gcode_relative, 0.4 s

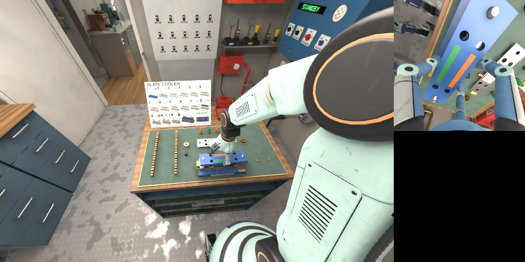R 373 50 113, 0 0 -100, 100 2 0, 64, tips 0 -46 147, 31 21 147, -30 21 147. Base. Head -5 49. Camera 46 204 680, 66 -5 -75, -8 -100 0

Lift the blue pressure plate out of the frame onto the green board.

G91 G1 X0.2 Y0.1 Z16.4 A0.0 B0.0 C0.0 S49.4
